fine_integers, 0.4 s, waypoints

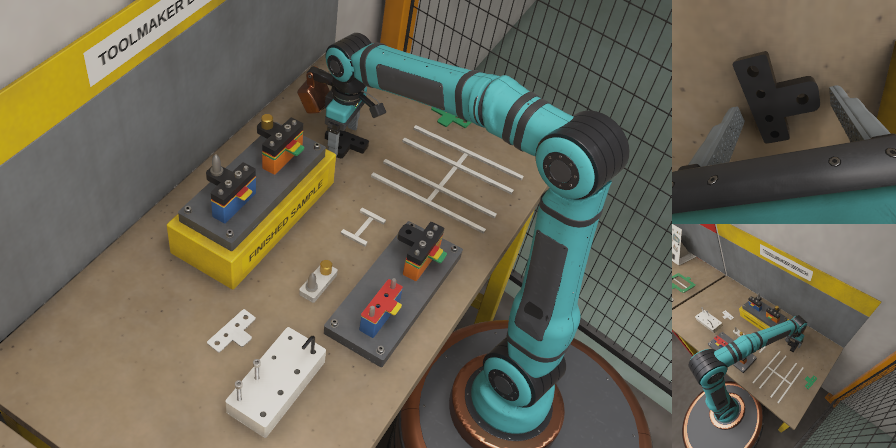R 610 -229 30, 0 0 -100, 5 100 0, 90. Camera 147 1043 1292, 22 -62 -76, -91 -41 7
61047,-22920,3046,791,31383,-42,8992

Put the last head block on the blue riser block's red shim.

61031,-22919,1344,791,31384,-41,8992
